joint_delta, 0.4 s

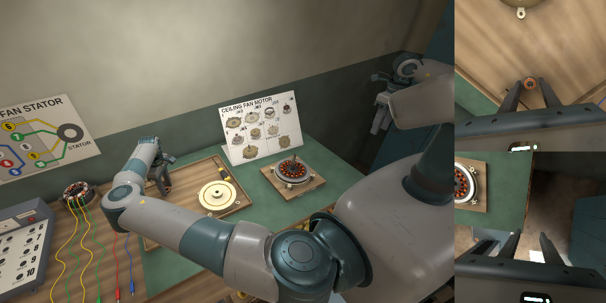R joints 99 85 -79 126 -77 106 -137, 398 -469 223, 0 0 -100, 0 -100 0, 52. L joints 84 43 -93 66 -91 82 -102, 726 410 20, 0 0 -100, -82 58 0, 48. Torso joints 654. Base. Camera -31 391 775, 72 -29 -63, -43 -90 -8

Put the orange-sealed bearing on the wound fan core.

L500499500499500501500481 B500500500
